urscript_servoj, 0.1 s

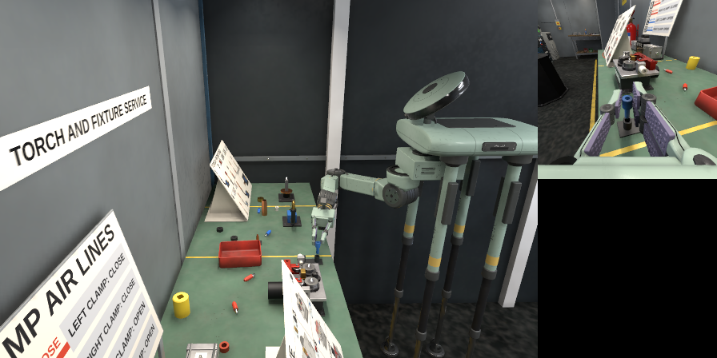R joints 58 83 -87 138 -106 19 14, 611 292 90, 26 95 -20, 96 -26 0, 17. Torso joints 617. Base. Camera 784 1391 730, 0 -94 -35, -100 0 -1
servoj([1.0114, 1.4518, -1.5127, 2.3999, -1.8482, 0.3332, 0.2427])
rq_move(219)
set_torso([0.617])
set_base([0.000, 0.000, 0.0000])

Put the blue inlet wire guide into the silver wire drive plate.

servoj([1.0104, 1.4573, -1.5040, 2.3984, -1.8360, 0.3317, 0.2415])
rq_move(236)
set_base([0.000, 0.000, 0.0002])
